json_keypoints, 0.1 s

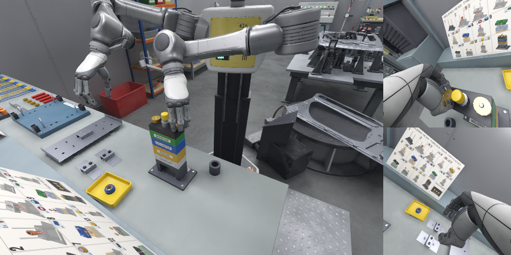R 605 -404 294, 0 0 -100, 97 -26 0, 46, tips 13 19 134, 25 82 135, 6 82 135, -11 82 131. L 629 -119 248, 0 0 -100, -87 -50 0, 20, tips 16 -33 133, 25 -70 135, 6 -70 135, -11 -65 131. Base. Camera 1070 83 570, -78 -26 -57, -30 95 -4
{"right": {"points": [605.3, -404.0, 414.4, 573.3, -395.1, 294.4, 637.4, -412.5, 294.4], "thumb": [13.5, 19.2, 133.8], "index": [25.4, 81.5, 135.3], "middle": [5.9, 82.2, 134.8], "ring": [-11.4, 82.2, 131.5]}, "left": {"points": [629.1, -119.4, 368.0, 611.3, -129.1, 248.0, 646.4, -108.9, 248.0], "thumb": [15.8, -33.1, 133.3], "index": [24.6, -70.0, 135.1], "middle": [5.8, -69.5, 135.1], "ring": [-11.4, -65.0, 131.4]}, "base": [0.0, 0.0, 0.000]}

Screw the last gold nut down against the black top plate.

{"right": {"points": [605.2, -403.5, 414.7, 573.2, -394.7, 294.7, 637.2, -412.0, 294.6], "thumb": [13.1, 18.9, 133.6], "middle": [5.9, 82.2, 134.7], "ring": [-11.3, 82.3, 131.5]}, "left": {"points": [629.7, -118.1, 368.4, 617.8, -124.3, 248.5, 640.6, -112.9, 248.3], "thumb": [18.7, -65.4, 119.4], "index": [22.0, -47.9, 127.2], "middle": [6.0, -57.6, 130.2], "ring": [-11.4, -63.2, 131.5]}, "base": [0.0, -0.1, 0.000]}
